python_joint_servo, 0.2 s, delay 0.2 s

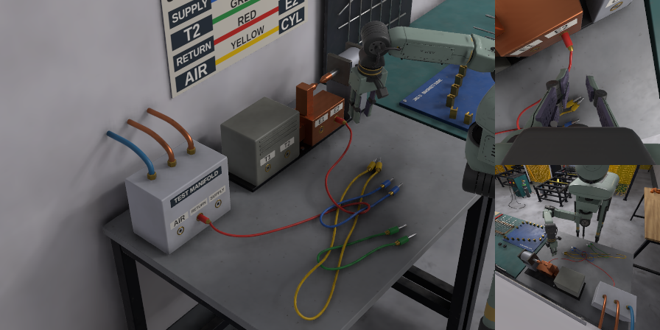R joints 75 102 -72 115 -81 97 -113, 666 -132 918, 17 -8 -98, -43 -90 0, 30. Torso joints 578. Base. Camera -281 1348 2048, 55 -58 -60, -75 -66 -4
arm.servo_j([1.316, 1.780, -1.257, 2.010, -1.416, 1.688, -1.969])
arm.gripper.move(0.030)
torso.move(0.578)
base.move(0.000, 0.000, 0.000)

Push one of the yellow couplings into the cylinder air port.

arm.servo_j([1.287, 1.900, -1.264, 2.149, -1.291, 1.697, -1.221])
